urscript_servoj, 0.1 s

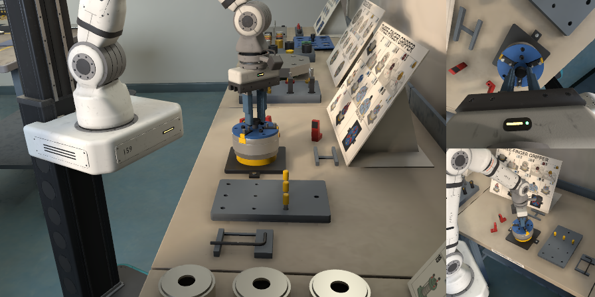R joints -15 17 126 0 37 38, 456 103 112, 0 0 -100, -39 -92 0, 24. Torso joints 524. Base. Camera 981 -771 468, -53 75 -39, 83 56 -5
servoj([-0.2575, 0.2945, 2.1916, -0.0077, 0.6518, 0.6649])
rq_move(199)
set_torso([0.524])
set_base([0.000, 0.000, 0.0000])

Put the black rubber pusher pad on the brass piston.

servoj([-0.2576, 0.2902, 2.1893, -0.0077, 0.6586, 0.6649])
rq_move(176)
set_base([0.000, 0.000, -0.0001])
